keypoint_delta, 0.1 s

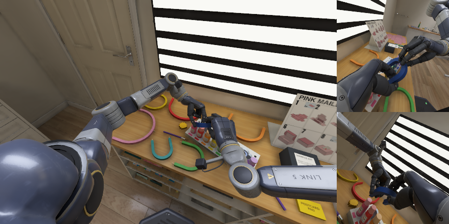R 169 416 328, -3 70 71, -3 -71 70, 13, tips 15 31 124, 24 59 125, 6 59 125, -10 43 56, -22 42 50. L 133 460 367, 7 67 -74, -100 2 -7, 9, tips 15 -34 124, 24 -59 126, 6 -59 125, -10 -41 58, -22 -41 52. Base. Camera 656, 0 72 70, 100 0 0

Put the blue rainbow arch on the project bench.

R500500500500490508501509490t501504499i499499500m500499499r500500500l501499501 L500500500509500501491500499t502483494i498511496m499509496r500500499l500500499 B500500500
